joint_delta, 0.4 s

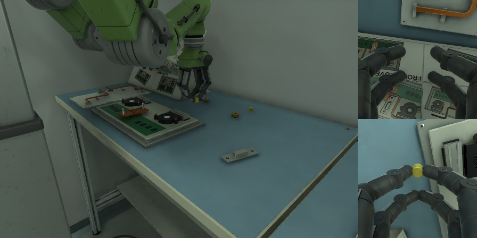R joints -27 -29 56 81 128 137 -12, 377 -48 68, 1 0 -100, -98 22 -1, 9, tips 18 -12 146, 18 13 146, -18 7 146, -18 -4 146. L joints 17 -4 37 85 108 161 8, 460 316 108, 0 0 -100, -12 99 0, 29, tips 18 23 146, 18 -22 147, -18 -23 146, -18 23 146. Torso joints 825. Base. Camera -115 -557 283, 59 70 -39, 76 -65 -1

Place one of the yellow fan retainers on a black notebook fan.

R356407499595494512546491t500507497i500489496m500489495r500511494 L500501499500501499501500t500500500i500500500m500500500r500500500 B500500500
